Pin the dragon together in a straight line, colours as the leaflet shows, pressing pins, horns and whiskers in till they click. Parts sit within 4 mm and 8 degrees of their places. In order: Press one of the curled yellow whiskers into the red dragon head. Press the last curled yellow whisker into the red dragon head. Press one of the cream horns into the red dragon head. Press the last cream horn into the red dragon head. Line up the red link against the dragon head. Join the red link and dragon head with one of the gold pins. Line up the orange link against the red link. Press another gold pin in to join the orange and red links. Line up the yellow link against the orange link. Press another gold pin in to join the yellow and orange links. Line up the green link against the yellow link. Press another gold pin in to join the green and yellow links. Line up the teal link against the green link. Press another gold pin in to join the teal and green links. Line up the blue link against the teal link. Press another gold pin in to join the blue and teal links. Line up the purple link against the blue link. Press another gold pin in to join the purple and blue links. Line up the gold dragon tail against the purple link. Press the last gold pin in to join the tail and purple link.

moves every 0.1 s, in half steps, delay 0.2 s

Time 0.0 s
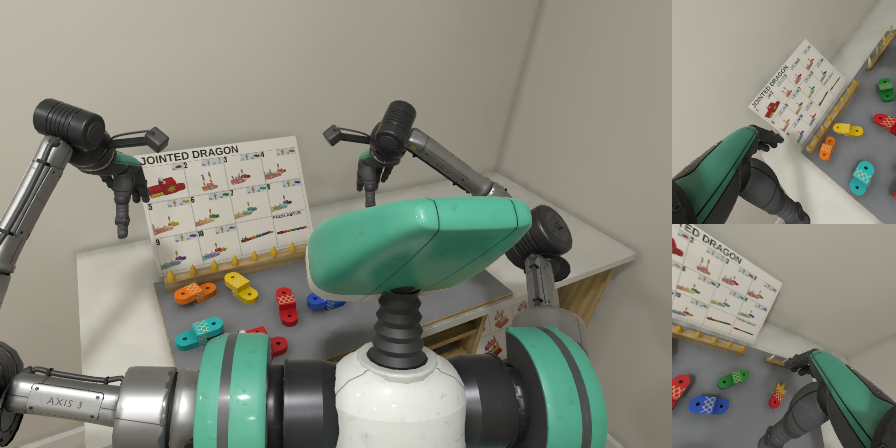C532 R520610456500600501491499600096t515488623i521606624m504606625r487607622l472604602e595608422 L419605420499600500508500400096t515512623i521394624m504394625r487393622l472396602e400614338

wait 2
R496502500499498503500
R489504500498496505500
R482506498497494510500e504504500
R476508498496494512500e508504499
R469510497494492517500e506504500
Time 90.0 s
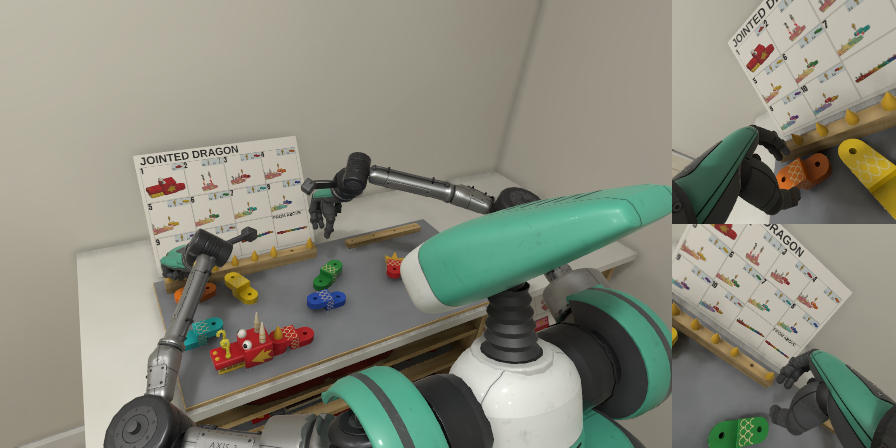C532 R501648486500600500455500589031t515524624i524570625m506570625r490540566l479539560e595613447 L429665449488599512568517429046t515484625i524423626m507422626r490460566l479461559e447646343

R484526525 L503522503
R473544542 L503530501t500494500i500505500m500506500
R468554552 L500528500t500495500i500506500m500506500
R469548550 L500516500t500495500i500506500m500501500
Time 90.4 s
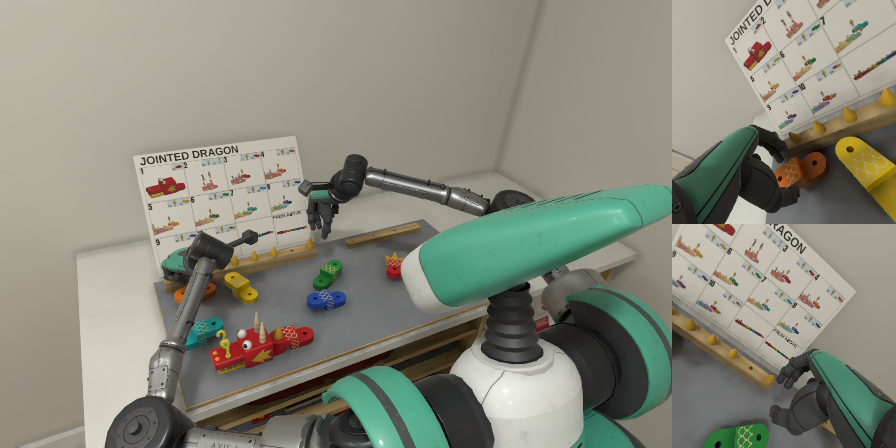C532 R499651489500600500455500589031t515524624i524570625m506570625r490540566l479539560e593614447 L430668450488599512568517429038t515480625i524427626m507427626r490460566l479461559e447647343

R476538539 Lt500497499i500502500m499503499
R486520520 Lt501490498i499503499m499505498r500500498l500500498
L502500499t502485496i499506498m499508497r500500497
L506486498500502500500i499507498l501500497
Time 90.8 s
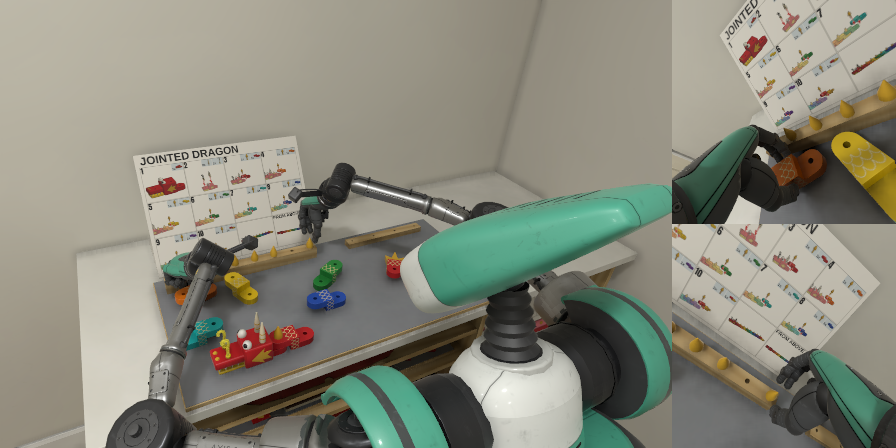C532 R493660498500600499455501589031t515524624i524570625m506570625r490540566l479539560e584620444 L430671450488599513568517429035t515479625i524429626m506429626r490460566l479461559e447648343

L514472497t502485496i499508498m500509497r500500497
L530456495500504500500t501485497m500508498r500500497l501499497
L548452493500506500500
L571460489500508500500r500500497l500500498e497486497
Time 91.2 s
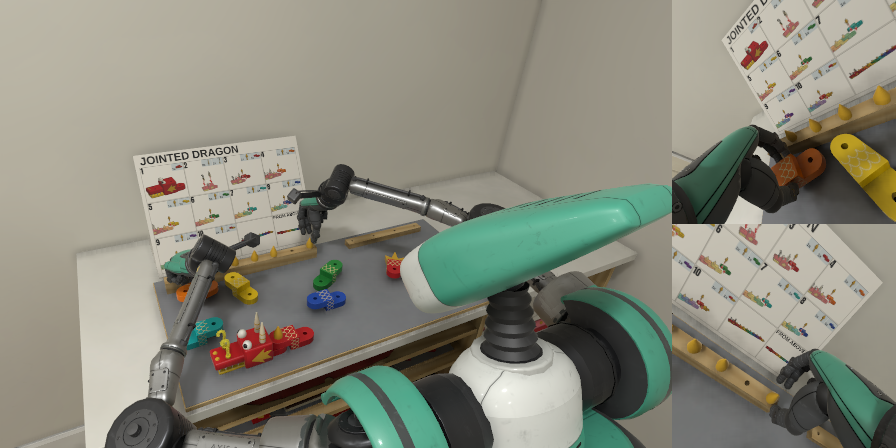C532 R493660498500600500455500589031t515524624i524570625m506570625r490540566l479539560e583620444 L431668449488599513567517428034t515478624i524429625m506430625r490460562l479461556e447647343

L590478484500510500500l500500498
L602492482500512500500r500499497l500500498
L605496483500514500500
L605498483499514498500
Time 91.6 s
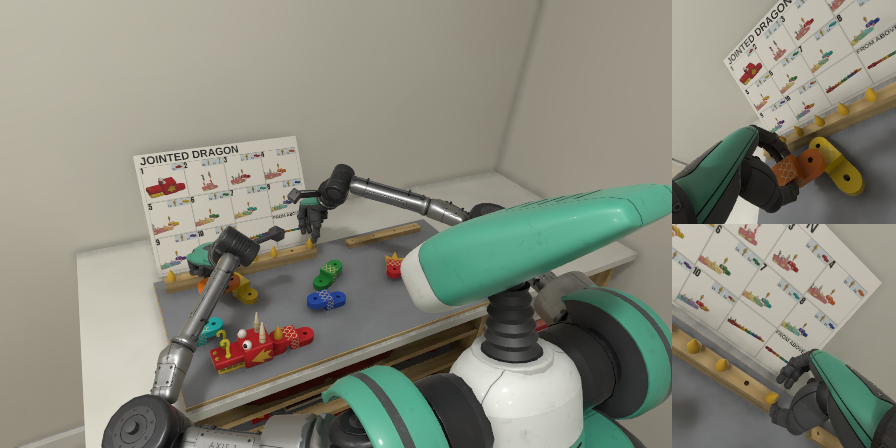C532 R493660498500600500455500589031t515524624i524570625m506570625r490540566l479539560e583620444 L447661446489598514563518424034t515478624i524429625m506430625r490460559l479460554e446645342

L605498483499514498500t500484497r499499498l500499499
L605498483499514498500
L605498483500514500500e508504527
L605498483498512501500e509502535
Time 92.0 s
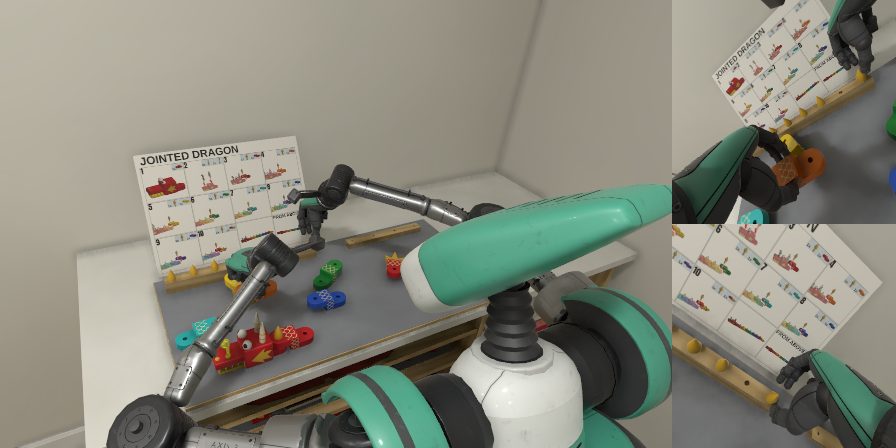C532 R493660498500600500455500589031t515524624i524570625m506570625r490540566l479539560e583620444 L467661443490598515555518419034t515478624i524429625m506430625r490458557l479460552e447647344

L601498484497512499500r500499499l500499499
L586498485499510498500
L564498489500508500500
L536498493500506500500
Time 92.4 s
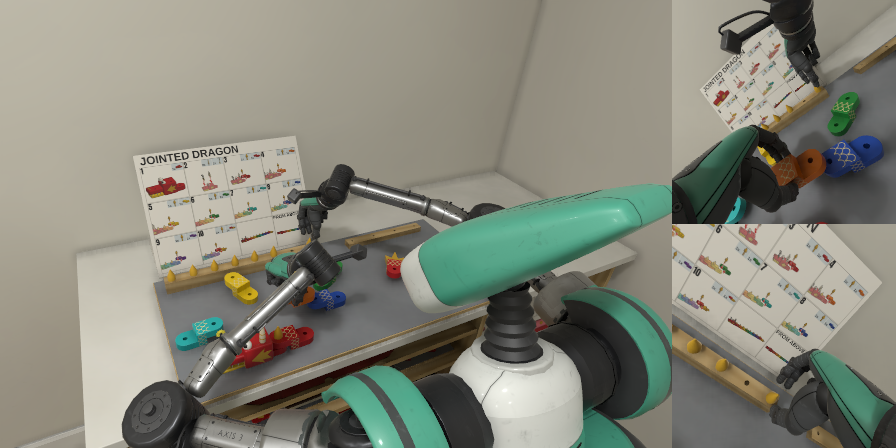C532 R493660498500600500455500589031t515524624i524570625m506570625r490540566l479539560e583620444 L488661439492598515548517414034t514478625i524429625m506430625r490458556l478459551e449648350

hold
hold
hold
hold
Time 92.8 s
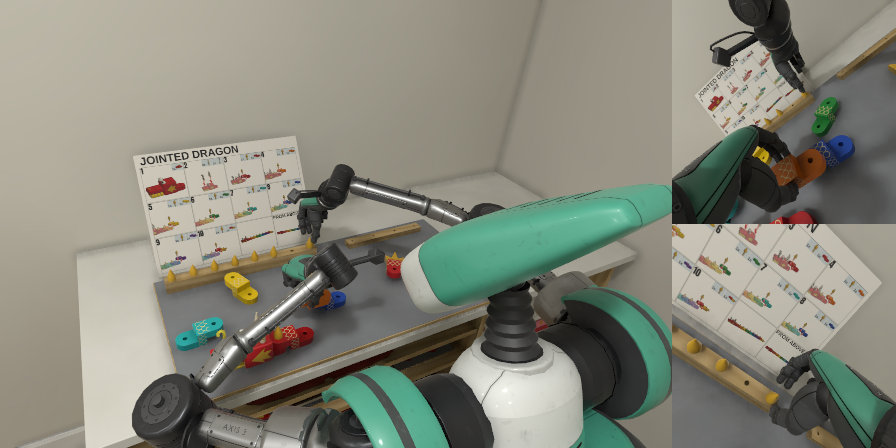C532 R493660498500600500455500589031t515524624i524570625m506570625r490540566l479539560e583620444 L494661438492598516545518413034t514478625i524429625m506430625r490457556l478458551e451649354

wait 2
R501512502t500505500i500495500m500495500 L507510485497500499500t501482496i499508499m500509498
R501524502 L516520468m500509497
R503532501i500494500m500494500 L520530456497502499500
R502528499t500504500i500494500m500494500 L519534454497504499500
R502518499t500504500i500494500m500494500 L517532460
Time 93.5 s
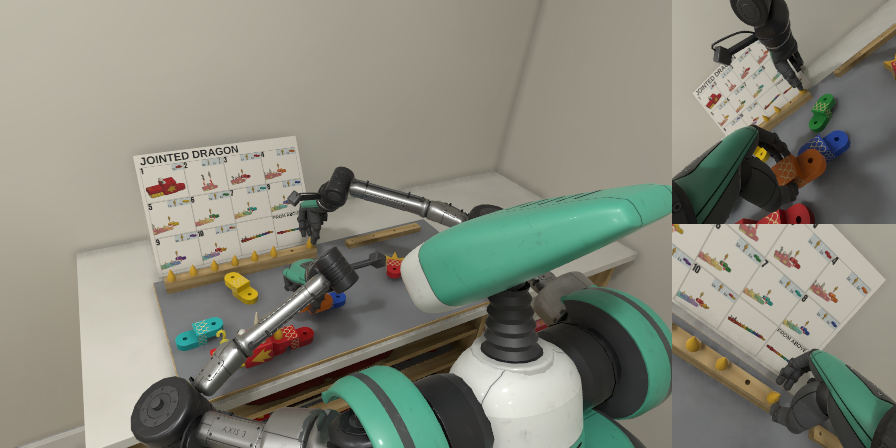C532 R493663499500600500455500589024t515527624i524566626m506566626r490540566l479539560e583622444 L496663435493599515545516412033t514478624i523429626m506430626r490457556l478458551e450650353

R499506498i500494500m500494500 L514524469496502500500
Rt500504500m500494500 L508520482
Rt500499500i500500499m500497500 L501518491
Rt500506498i499496498m500497498r500500499l500500499 L499512498
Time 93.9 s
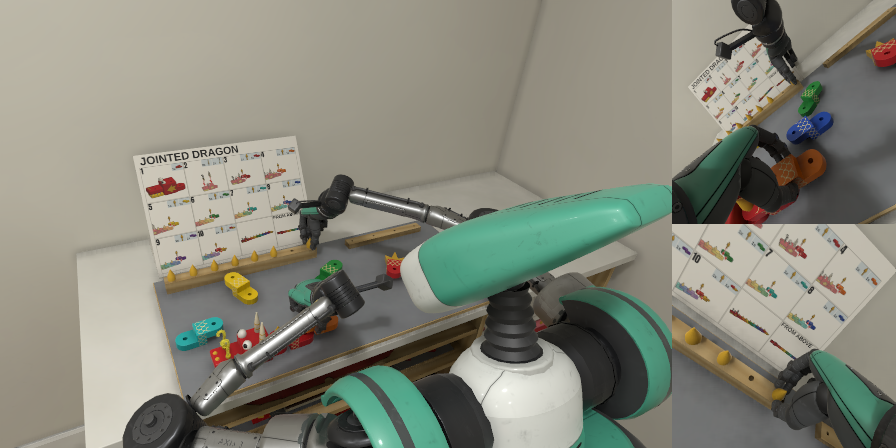C532 R493667499500600500455500589014t515531624i524560626m506560626r490540566l479539560e584623445 L499669427493599513544515411033t514478625i523430626m506430625r490457556l478458551e449652347

Rt501513496i499493497m500495496r500500497l501500497
Rt501515495i498491497m500493496 L500502500
R500500500t501511497i499493498m500495497r500500497
Rt501510497r500500497l501500497
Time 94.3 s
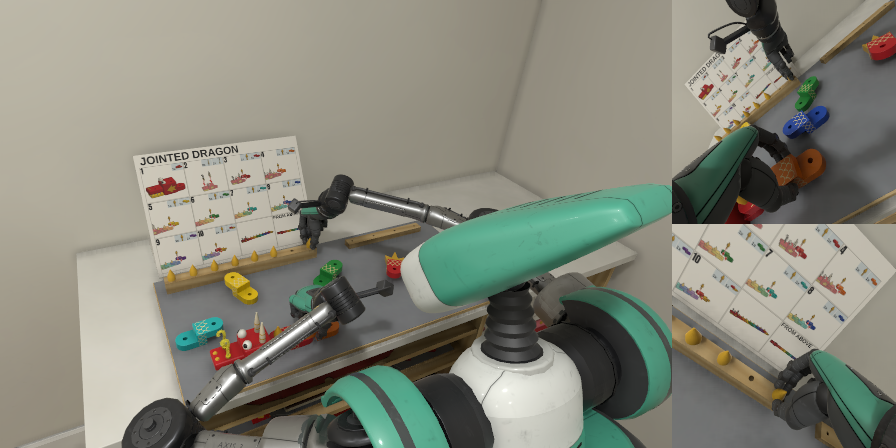C532 R493667499500600500455500589011t515533624i524559625m506558625r490540565l479539559e584623444 L499671426493599512544514411033t514478624i523430626m506430625r490457556l478458551e449653346

hold
Rm499494498r500500497
Rr500500497l500500498 Lt501491498i500504499m500504499
L500500500t499500500i500501500m500501500
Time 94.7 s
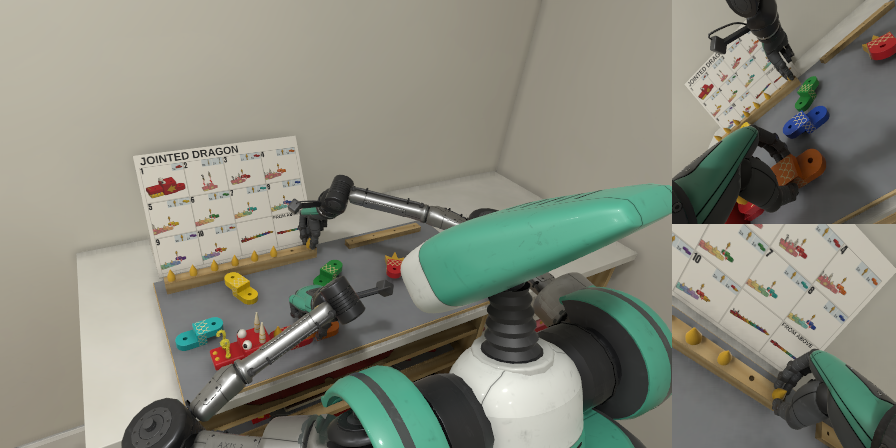C532 R493667498500600500455500589010t515533624i524559625m507558625r491540561l480539555e584624444 L499671426494599512544514411033t514478624i523430626m507430625r490457556l478458551e449653346

Rr499501497l500501498 Lt500501500i500499500m500499500
L500498500t500502500i500498500m500498500
L500494500t500502500i500497500m500498500e498492501
Rm500495498r500501499l500501499 L500486500t500502500i500497500m500497500e497488503
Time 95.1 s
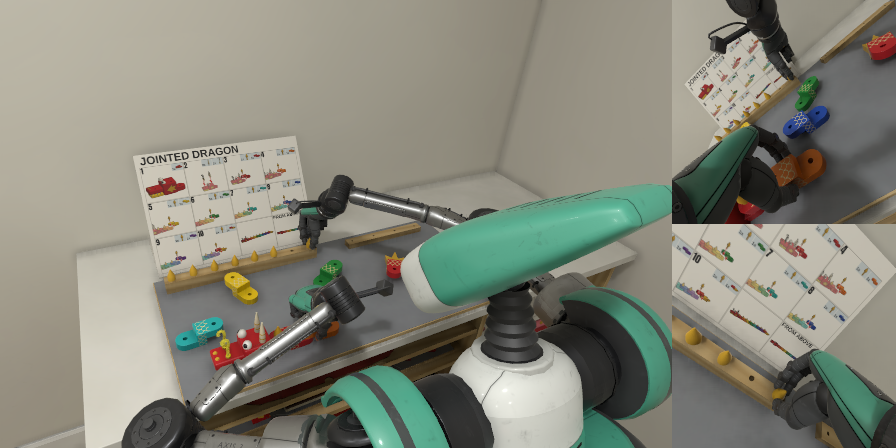C532 R493667499500600500455500589010t515533624i524559625m506558625r491540559l479539553e584624444 L499671426494599512544514411036t514480625i524429626m507429626r490457556l478458551e449653346

L500472500t500507500i500492500m500492500r500500503l500501503
L497458503500504500500t501507500i500492500m500492500r500501504
R500492500r500501499l500501499 L475458518497520499500r500502507l501502506
R500482500 L441474541495544498500l500501504
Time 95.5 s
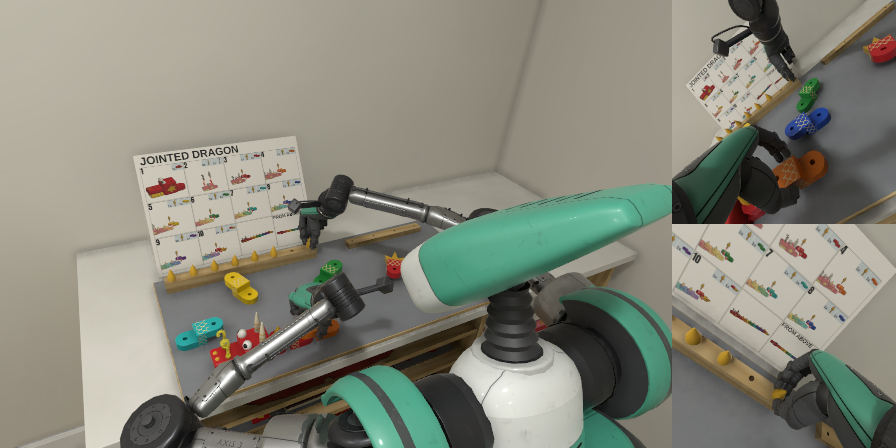C532 R493667499500600500455500589010t515533624i524559625m506558625r490541557l479541552e584624444 L499669426493599512544514411043t514482625i524425626m507425626r490457556l478458551e449651347

R499460498e499476496 L411490558492562496500r500500504l500500503
R499436498r499502499e495464493 L398500565492570496500r500500502l500500502
R499432475 L397504568495572498500r500500502
R499452432 L400506569495572498500r500500502
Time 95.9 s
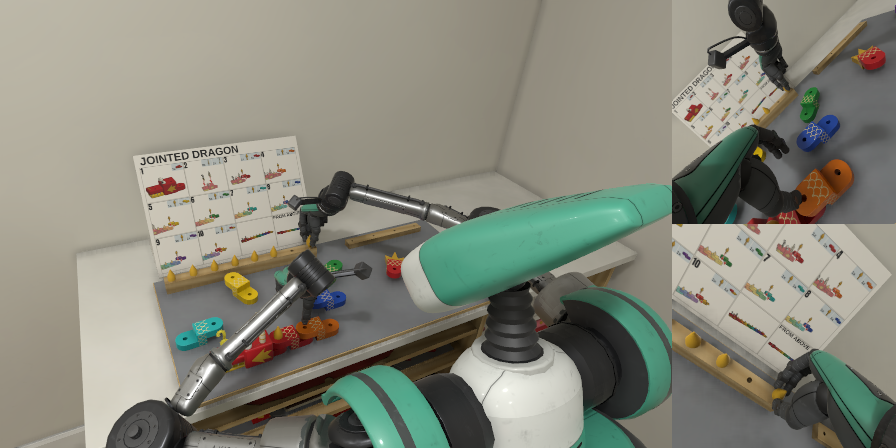C532 R493663498500600500455500589010t515533624i524559625m506558625r490542556l478542551e583622444 L490663433497600509519509402054t515488625i524419626m507419626r490459563l478460557e447648341

R499478398t502511497i498493498 L402506568496572500500r500500502l501500501
R498494386t502513496i498492498m500494497 L405506567496570500500r500501501
R497504382t502515495i498491497m500493496e516486503 L416506561496564501500
R496506380e506484498 L433506550497554503500l500501501
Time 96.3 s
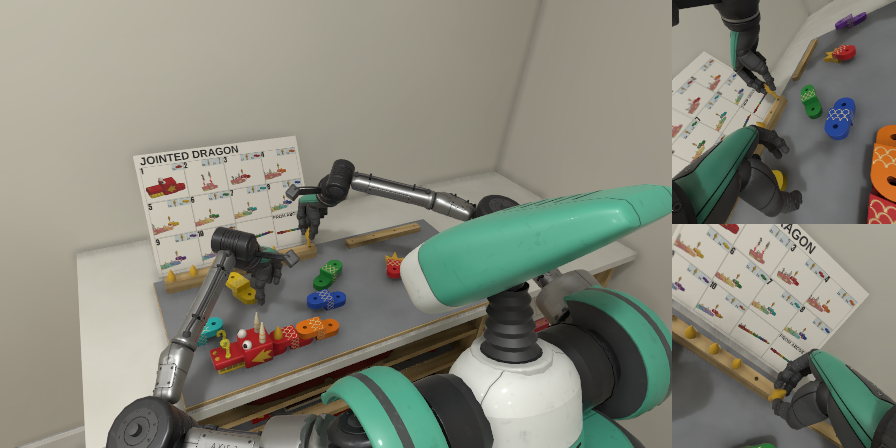C532 R492654487500600500455499589010t515533624i524559625m506557625r490543556l478542551e587616445 L470664447501600503470503405055t515488625i524419626m507419626r490459565l478460558e447647346

R497506377e500484496 L454504532500538504500
R499508375497498499500e489490493 L477502513
R497508375e481490490 L491500503
R495504376497500499500e476488486
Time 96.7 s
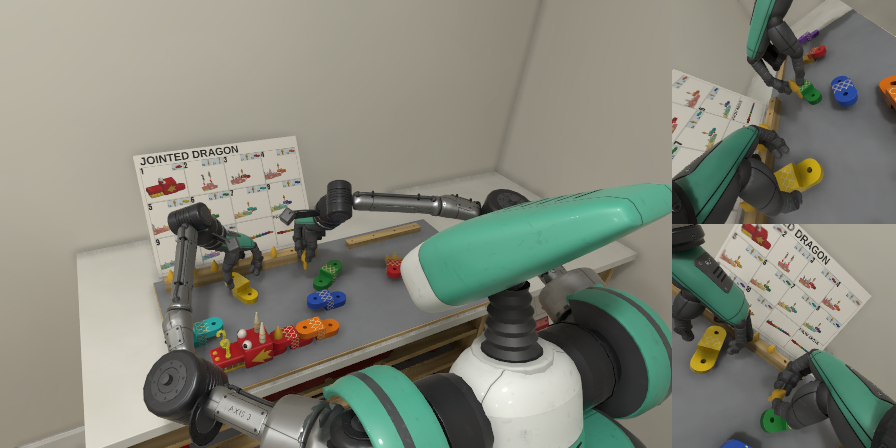C532 R491655464499600501455499589009t516533624i524558625m506557625r489543556l478542551e589613445 L456665457501600500436501423055t515488625i524419626m507419626r490460566l479461559e453643363

R496506386e473490484
R498504407497500499500 L500500500
R500504436
R501502468t501514495i498492497m499494497
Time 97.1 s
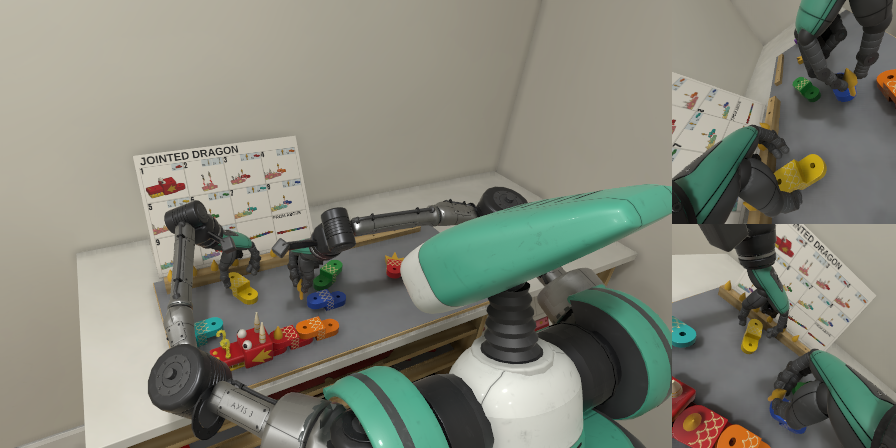C532 R491656440500600500455499589009t516534624i524558625m506557625r490543556l478542551e585610442 L455665458500600500435501424055t515488625i524419626m507419626r490460566l478461560e454643364

Rt501510497i498494498m500496498
hold
hold
hold
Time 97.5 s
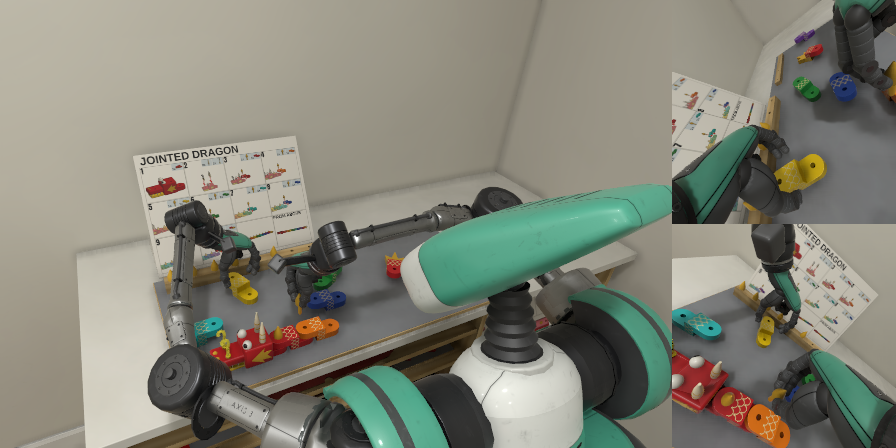C532 R490657432500600500455500589009t516534624i524559626m506557625r490543556l478542551e582610441 L455665458500600501435500424055t515488625i524419626m507419626r490460566l478461560e454643364

hold
hold
R507500489499500503500 L500510500498502501500t500495500i500505500m500506500
R513502478 L501522502
R519504470498500505500t500509498m500497499 L503530501500502500500t500495500i500505500
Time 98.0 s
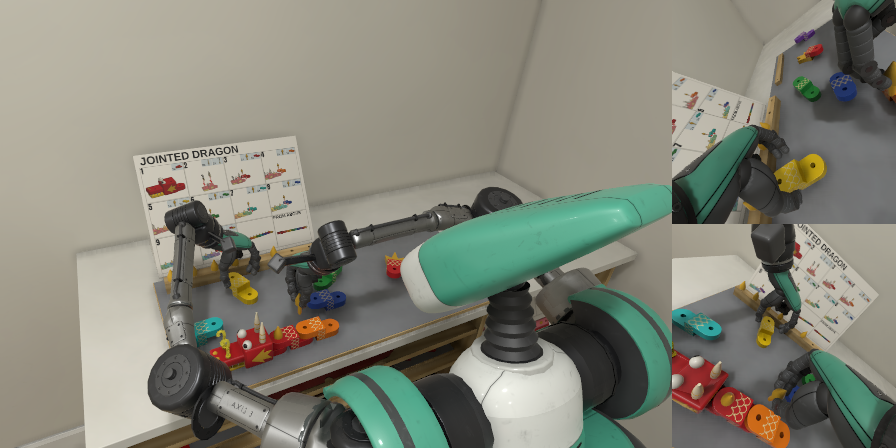C532 R490657432500600500455500589010t516533624i524559626m507557625r490543556l478542551e582610441 L455665458500600501435500424055t515488625i524419626m507419626r490460566l478461560e454643364

R517506472 L502528499t500496500i500506500m500506500
R512508481499500503500 L499516498t500496500i500506500m500506500
R505512490 L500506500t500496500i500506500m500506500
R501512497i499494498 L500500500t500495500i500506500m500506500
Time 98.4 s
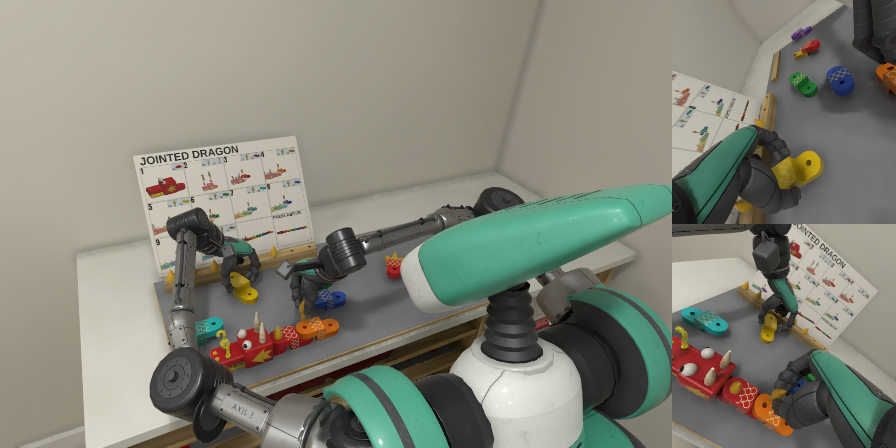C532 R493658427497600499455500589010t515533624i524559626m507558625r490543556l478542551e584611442 L455671458500600500434500425043t515483625i524424626m507425626r490460566l478461560e454645364

R500512500t501509497 Lt500500499i500506500m500501500
R501514502 Lt500498499i500502499m500502499
R500516500 Lt500492499i500503499m500504498l501500499
R500512500 Lt501485498i499504499m499506498r500500497l501500497
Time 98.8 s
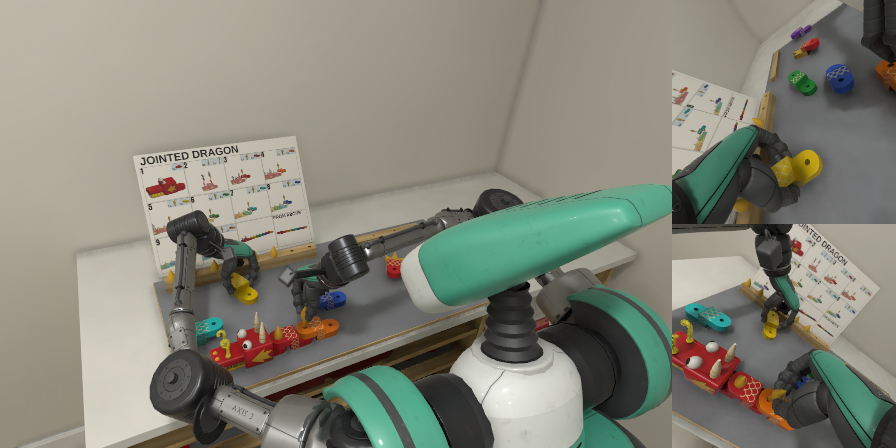C532 R494660426497600498455500589010t515533624i524559626m507558625r490543556l478542551e584612442 L455671458500600500434500425035t515481625i524431626m507431626r490460566l478461560e454646364

Lt501483497i499507499m499507498
R502500499 Li499507498r500500497
Li499509498m500509497r500500497l501499497
hold
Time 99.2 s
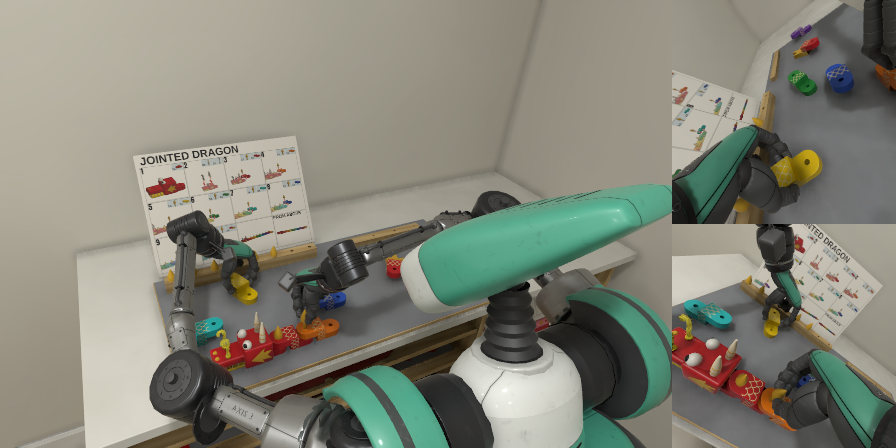C532 R494663426497600498455500589010t515533624i524559626m507558625r489543556l478542551e584613443 L455671458500600500434500425034t515480624i524431626m506431625r490460564l479461557e454646364

Rt501512496i499492497m499495497 Li499508498r500500497
R501502497t501513496 Lt501484497r500500497l500500498
R501508497
R501520497i498492497m500495498e500500500 Lm500508498r500499497l500500498
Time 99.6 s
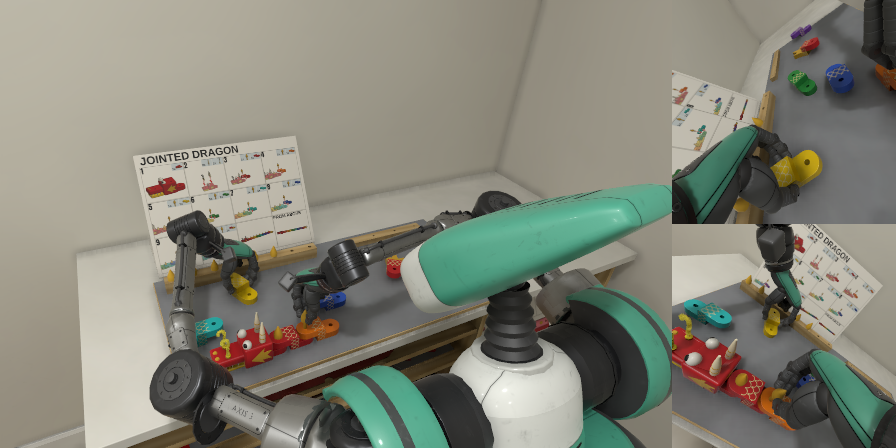C532 R494663426497600498455500589010t515534624i524559625m506557625r489543556l478542551e584613443 L455672458500600500434500425033t515480624i524431626m506432625r490460560l479460554e454646364

R501528497t502514495i498491497
R501532497t502516495m500494498
R502530499t502518493i497489496m500493497 Lm499508497r500499499l500499499
Rt502519493m500492497
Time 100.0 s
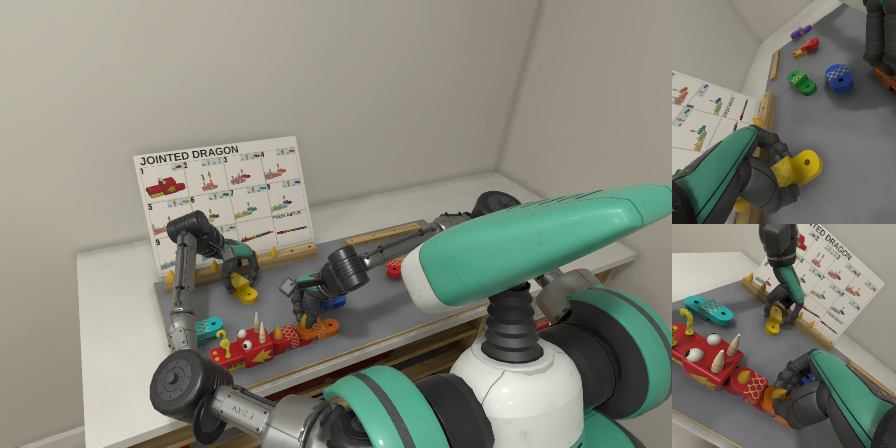C532 R494666426496600499455499589009t515534624i524558625m506557624r489543556l478542551e584613443 L455671458500600500434500425033t515480624i523432625m507432626r490460557l479460552e454646364

hold
Lr499498499l500499499
R500512500
Rt502514495i498491497m500495498
R502508499t501505498i499497499m500498499
R502506499t500499500i500501500m500501500
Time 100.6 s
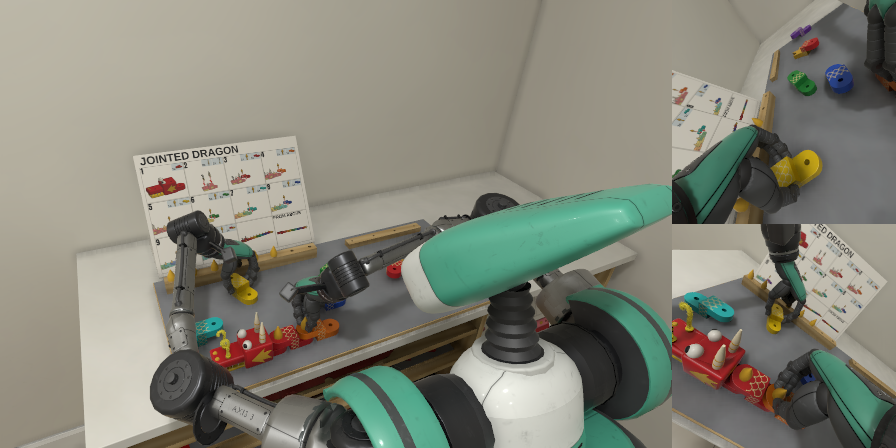C532 R494668426496600499455499589009t515534623i524559625m506557624r489543556l478542551e584614443 L455671458500600500434500425033t515480624i523432625m506432625r490458556l478459551e454646364

R500504500t500499500i500502500m500502500
Rt500499500i500502500m500502500
R500502500t500498500i500503500m500503500
R502500499t500494500i500508500m500509501r500499501l500499501
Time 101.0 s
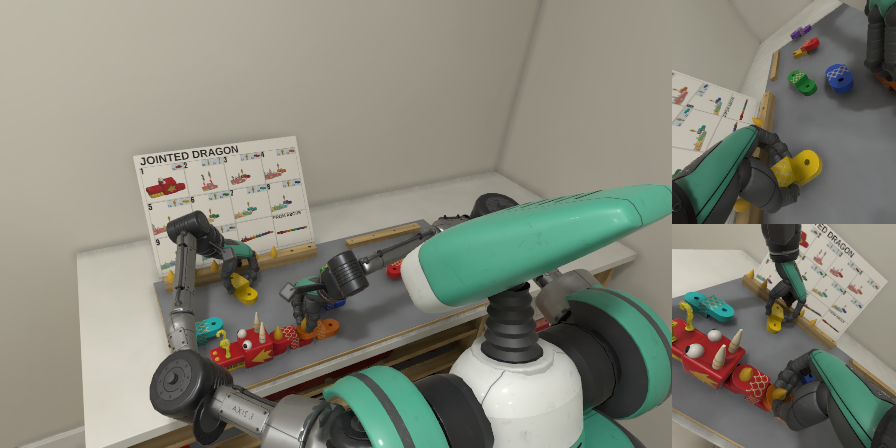C532 R494668426497600499455500589012t515532624i524560625m506558624r489543556l478542551e584614443 L455671458500600500434500425033t515480624i523432625m506432625r490457556l478458551e454646364

R500494500t500488500i500515500m500517501
R501484502t500484501i501522500m500524501r500498506l500499504
R501468508500498500500t500485501i500518500m500523500r500499504l501497505
R506456521500496500500t500491500i500508500m500509500r500498507l501499506
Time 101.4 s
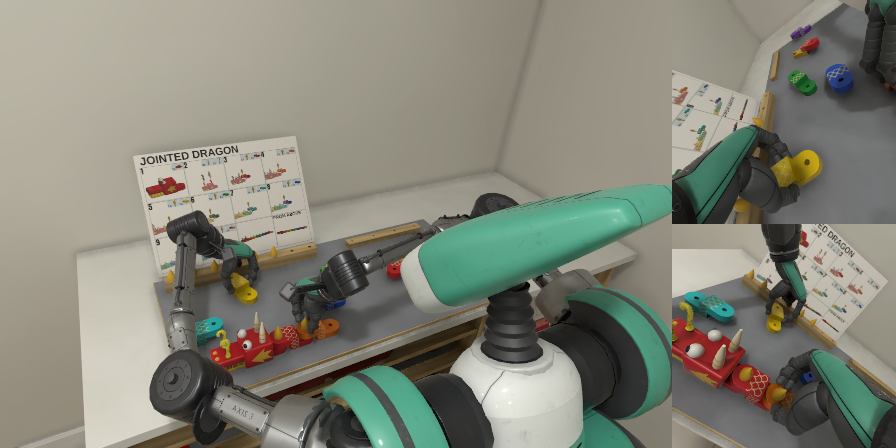C532 R494667425497600499455500589031t515524624i524570625m506569625r490542557l478541551e584614443 L455671458500600500434500425033t515480624i523432625m506432625r490457556l478458551e454646364

R514456555500488500500t500496500m500501500
R522464588502480499500m500496501r500499505l500501503e564492523 L502498499
R526472610502476499500r500500502l500500502 L510488498500496500500
R525476614503474501500 L520478497498488501500
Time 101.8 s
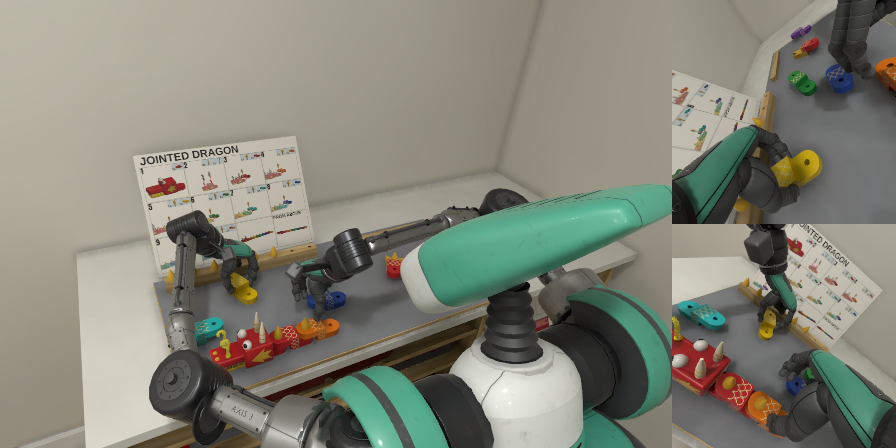C532 R496659433497600498450500586055t515513624i524582625m506583625r490540564l478539558e588612444 L454671458500600500434500425033t515480624i523432625m506432625r490457556l478458551e454646364

R526478612502474499500r500500501 L538472492498474501500
R526478612502476499500 L557474487500462500500
R526478612502476499500e546510509 L579476482500452500500e480502452
R526478612504476500500e534508507 L590478479500444500500
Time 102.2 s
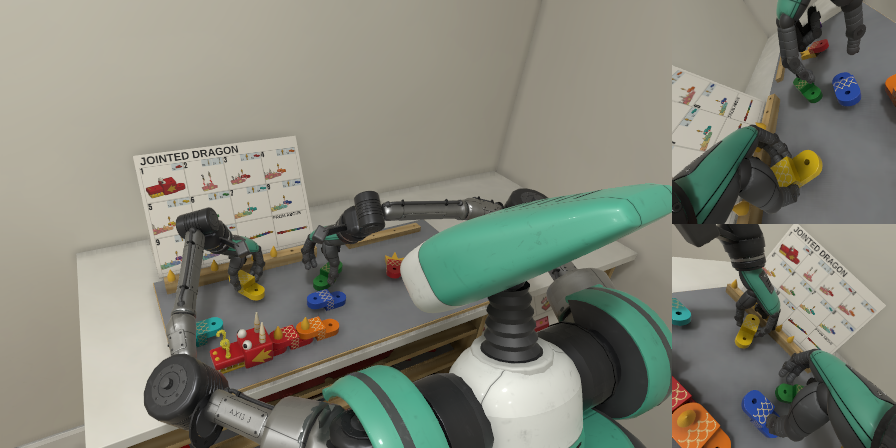C532 R501655455499600498435500576055t515512624i524582625m506582626r490540566l478539559e602614449 L460667457500600499444499417033t515480624i523432625m506432625r490457556l478458551e453646362

R527476614504474500500e527510505 L597476479500440500500
R526480610504476500500e512510504 L599478479499438498500
R522484594502480499500e501510502 L599484479499438498500
R517486568502484499500 L601490478500436500500
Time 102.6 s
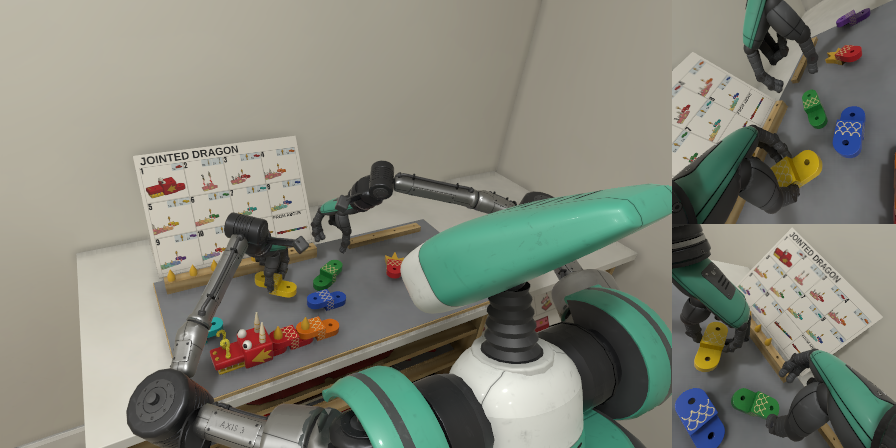C532 R507650478499600499423500563055t515512624i524582625m506582626r490540566l478539559e609616450 L478663453500600500480500402033t515480624i523432625m506432625r490457556l478458551e450646354

R509492537 L601496478500436500500
L599498479500438500500
L583500482498448501500
L563498485498460501500
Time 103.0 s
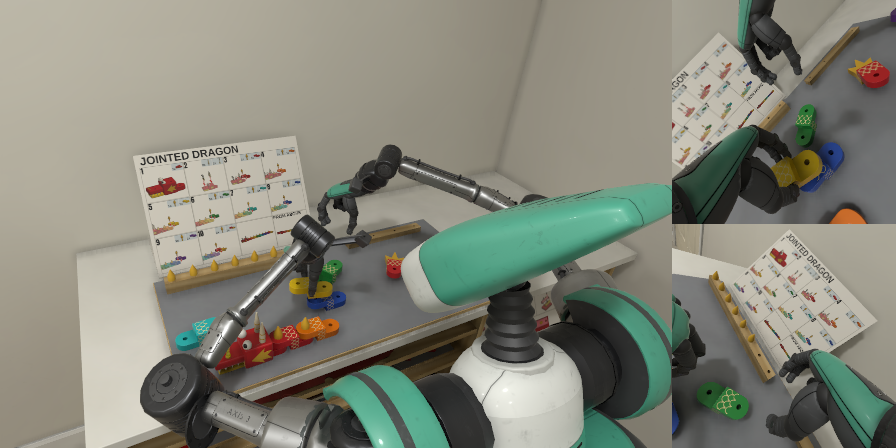C532 R509648490500600499417501556055t515512624i524582625m506582626r490540566l478539559e609617451 L498662448500600501524501403033t515480624i523432625m506432625r490457556l478458551e452645360

L535498491497478499500
hold
L502498499500498500500
hold
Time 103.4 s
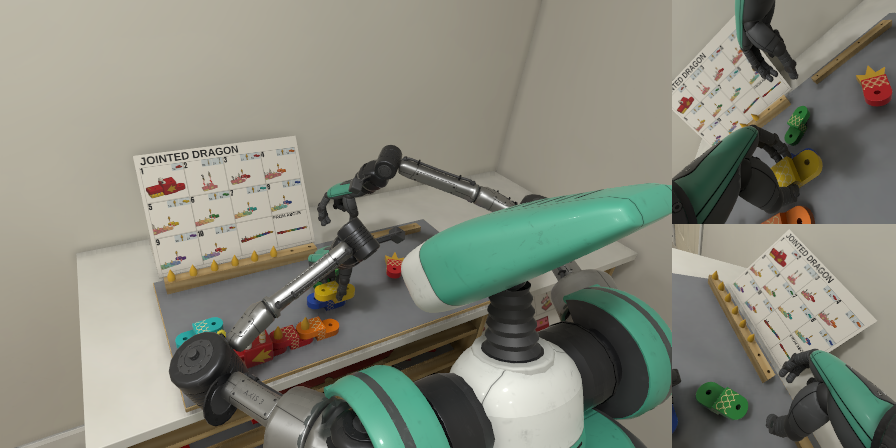C532 R509648490500600500417500556055t515512624i524582625m506582626r490540566l478539559e609618451 L509662445500600500546500411033t515480624i523432625m506432625r490457556l478458551e459645371

hold
L500500500
hold
hold
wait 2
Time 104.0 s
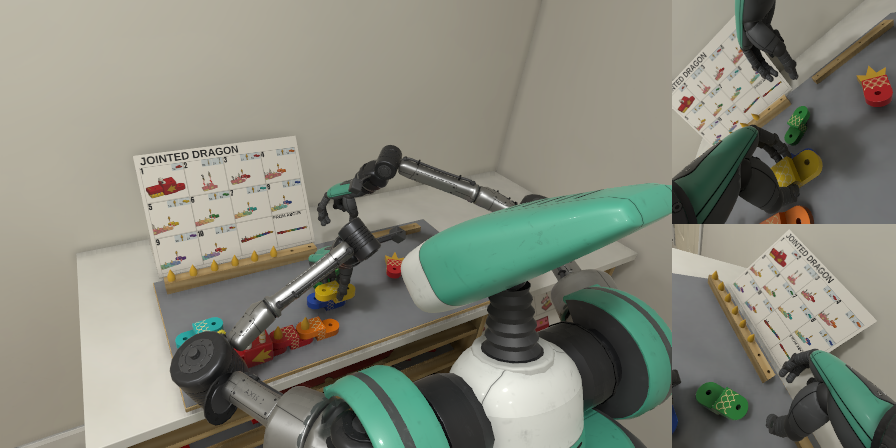C532 R509648490500600500417500556055t515512624i524582625m506582626r490540566l478539559e609618451 L509662445500600500546500411033t515480624i523432625m506432625r490457556l478458551e459645371

L499500498498500501500
hold
L502500499
hold
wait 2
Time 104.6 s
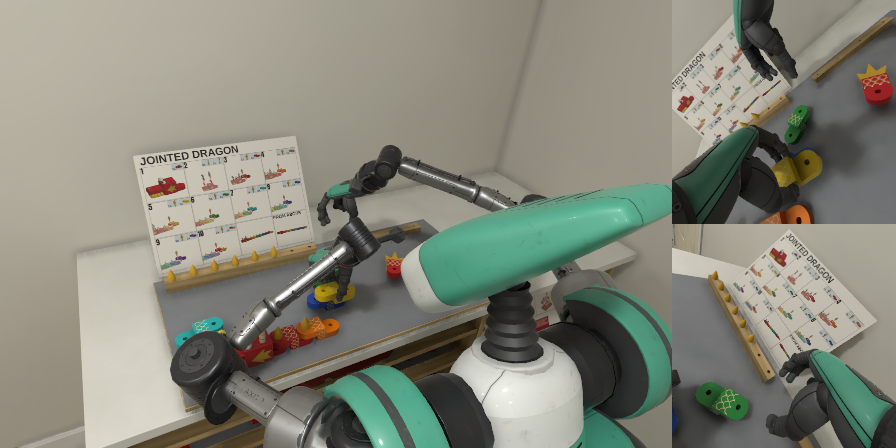C532 R509648490500600500417500556055t515512624i524582625m506582626r490540566l478539559e609618451 L509662445500600499546500411033t515480624i523432625m506432625r490457556l478458551e459645372

L505510485
L512520470502502499500
L519530459
R500498500 L520532456500504500500
L518536461
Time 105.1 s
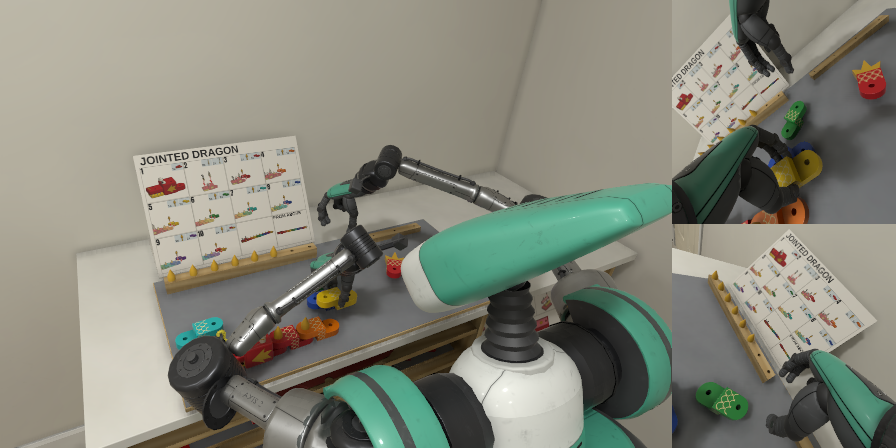C532 R509648490500600500417500556055t515512624i524582625m506582626r490540566l478539559e609618451 L510664442500600501546501411033t515480624i523432625m506432625r490457556l478458551e458646370

L512528470
L508520482
L504516492
L499510498
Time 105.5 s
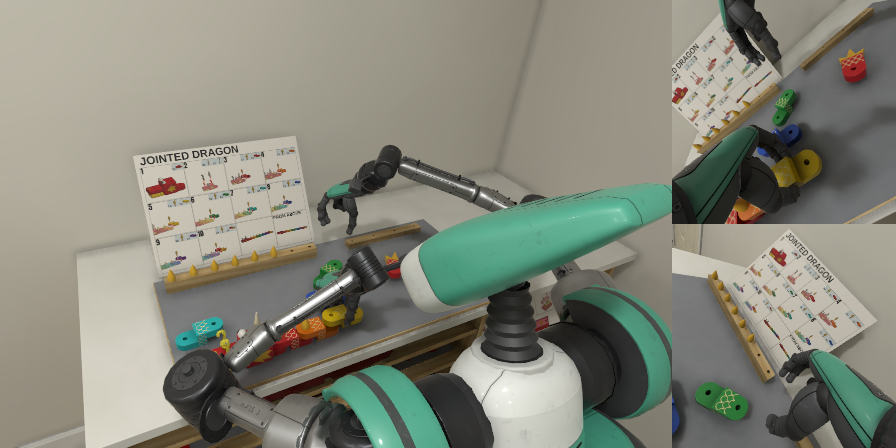C532 R509648490500600500417500556055t515512624i524582625m506582626r490540566l478539559e609618451 L513670435500600500544500410033t515480625i523432625m506432625r490457556l478458551e457650367

hold
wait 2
Lt500492498i500503499m500503499
L500498500t499500500i500501500m500501500
Lt500501500i500499500m500499500
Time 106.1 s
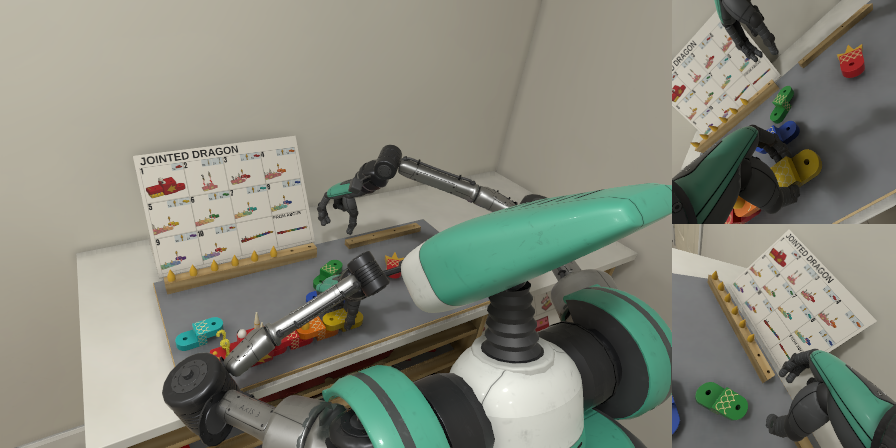C532 R509648490500600500417500556055t515512624i524582625m506582626r490540566l478539559e609618451 L513672434500600500544500410033t515480625i523432625m506432625r490457556l478458551e457651366

L500496500t500502500i500498500m500498500
L502490499t500501500i500497500m500498500
L500480500t500502500i500497500m500497500
L496464501t500503500i500494500m500493500r500500503l500501503e494476507
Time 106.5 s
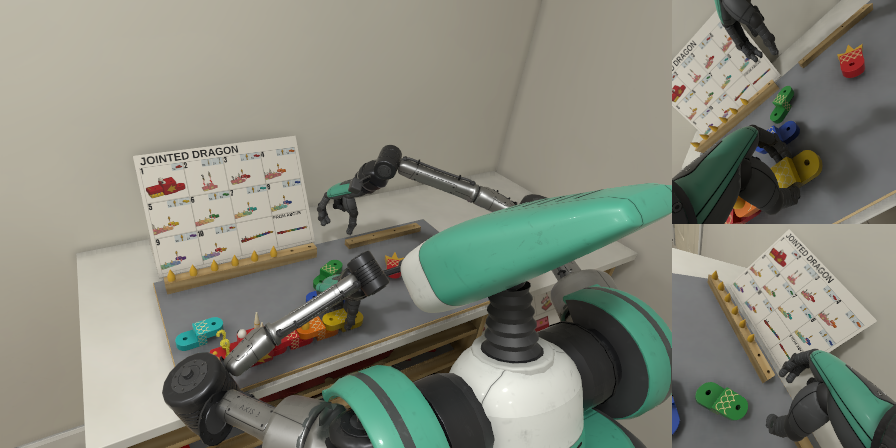C532 R509648490500600500417500556055t515512624i524582625m506582626r490540566l478539559e609618451 L513672434500600500544500410037t515483625i524430625m506431625r490457556l478458551e457651366

L484454504t500501500r500501504e487458500
L449460517r500502507l501502506e475454477
L412474528t500499500l501501503e466468455
L389486534t500499500r500500504l500500502
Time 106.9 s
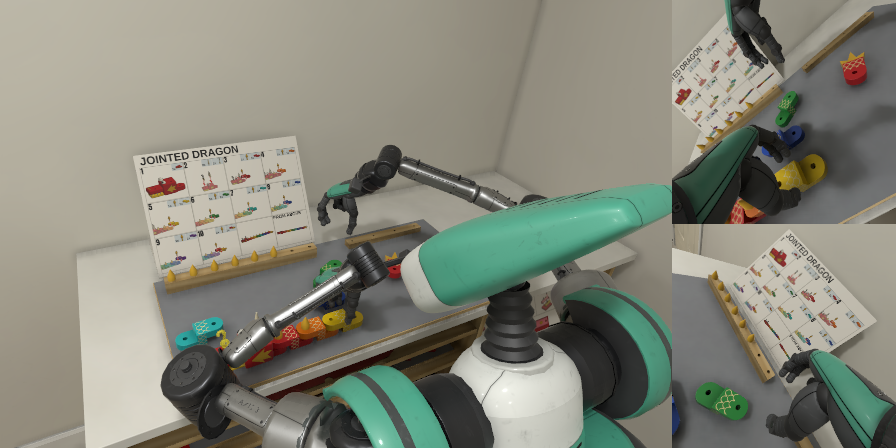C532 R509648490500600500417500556055t515512624i524582625m506582626r490540566l478539559e609618451 L512666435500600500544500410045t515485625i524425625m506425625r490458558l478459553e456646367

L385492536r500500502l500500502
L385494536r500500502
L387494535
L387494535r500500502l500500502
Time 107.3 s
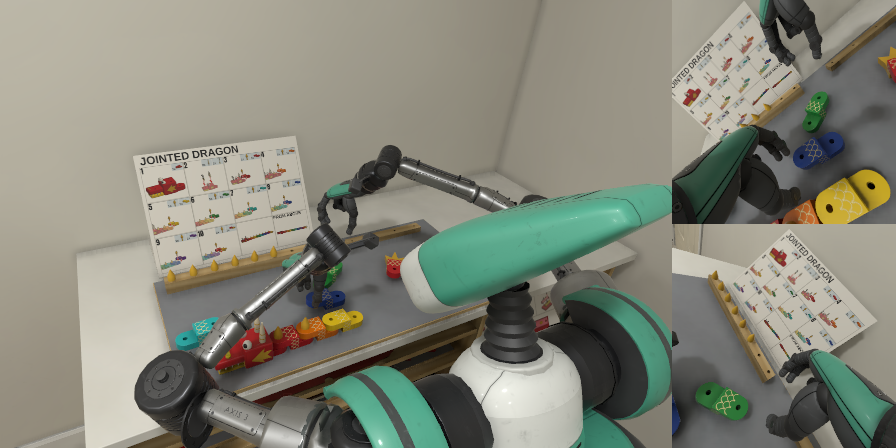C532 R509648490500600500417500556055t515512624i524582625m506582626r490540566l478539559e609618451 L493662441500600499544499410045t515484624i524424625m506423625r490459564l478460556e450642358

L385496536r500501501
L385496536
L388494537l501500501
L388494537
